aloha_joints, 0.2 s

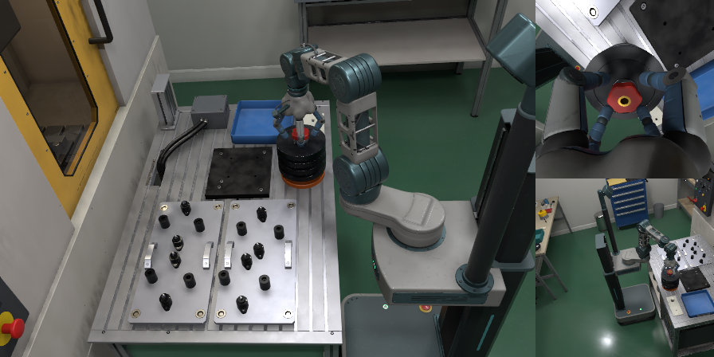R joints 24 33 1 115 0 64 27, 383 -332 176, 0 0 -100, 10 -100 0, 70, tips 0 -44 157, 45 0 157, 0 45 157, -45 0 158. Torso joints 590. Base. Camera 304 899 1203, 11 -70 -70, -99 -7 -9
[0.418, 0.582, 0.017, 2.004, -0.006, 1.117, 0.476, 0.44, 0.000, -0.044, 0.157, 0.045, 0.000, 0.157, 0.000, 0.045, 0.157, -0.045, 0.000, 0.158, 0.590, 0.000, 0.000, 0.000]

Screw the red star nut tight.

[0.475, 0.500, 0.001, 2.020, -0.006, 1.122, 0.072, 0.44, 0.000, -0.045, 0.157, 0.045, 0.000, 0.157, 0.000, 0.045, 0.157, -0.044, 0.000, 0.158, 0.590, 0.000, 0.000, 0.000]
